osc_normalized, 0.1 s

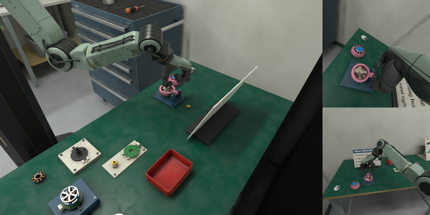R 678 47 80, 1 0 -100, 73 68 0, 12, tips 22 34 128, 23 78 130, 8 52 90, -13 48 79. Base. Camera 711 -661 569, -9 75 -66, 99 13 1

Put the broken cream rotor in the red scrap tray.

[-0.052, 0.034, -0.015, 0.001, 0.000, -0.025, 0.79, 0.000, 0.000, 0.000, 0.000, 0.000, 0.000, 0.000, 0.000, 0.000, 0.000, 0.000, 0.000, 0.000, 0.000, 0.000]
